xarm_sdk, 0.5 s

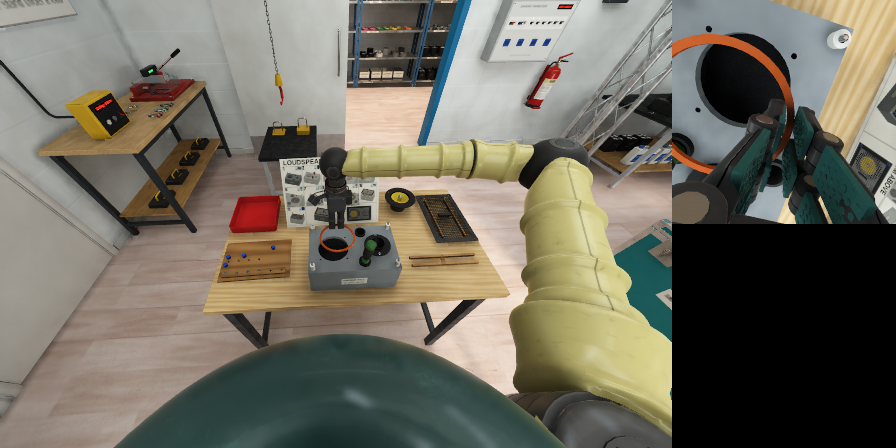R 647 -54 206, -1 -1 -100, 100 -3 -1, 10. Base. Head -5 48. Camera 130 -8 776, 67 -6 -74, -9 -100 0
arm.set_servo_cartesian([646.6, -53.6, 205.7, -179.5, 0.6, 88.4])
arm.set_gripper_position(74)
base.move(0.0, 0.0, 0.0)
head.move(-5.0, 48.0)

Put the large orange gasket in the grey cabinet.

arm.set_servo_cartesian([646.0, -39.2, 175.1, -179.8, 0.4, 88.4])
arm.set_gripper_position(0)
base.move(0.1, 0.0, 0.0)
head.move(-4.9, 48.0)
